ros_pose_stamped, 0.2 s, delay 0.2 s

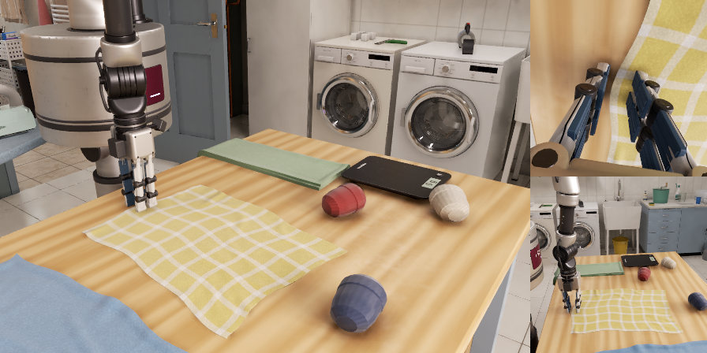R 315 -154 882, 2 -1 -100, 99 -11 2, 29. Camera 1101 -721 1334, -56 72 -40, 79 61 -1
pose: {position: {x: 0.3147, y: -0.1545, z: 0.8816}, orientation: {x: 0.744, y: 0.668, z: 0.005, w: 0.008}}
gripper: {position: 0.0291}

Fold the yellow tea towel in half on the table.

pose: {position: {x: 0.3133, y: -0.1541, z: 0.8793}, orientation: {x: 0.744, y: 0.668, z: 0.001, w: 0.003}}
gripper: {position: 0.0000}
